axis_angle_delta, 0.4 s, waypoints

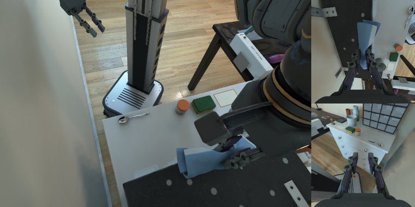R 230 -55 1008, 20 88 -42, 97 -22 0, 29. L 535 455 1181, 12 11 -99, -72 -67 -17, 13. Camera 655 334 1450, -48 -10 -87, -42 90 13

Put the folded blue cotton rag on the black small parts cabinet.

right position: 0.0 0.0 0.0; rotation: 0.86 -0.49 -0.14 0.1
left position: 2.1 3.6 -0.2; rotation: 0.16 -0.11 0.98 1.6; gripper: 1.3
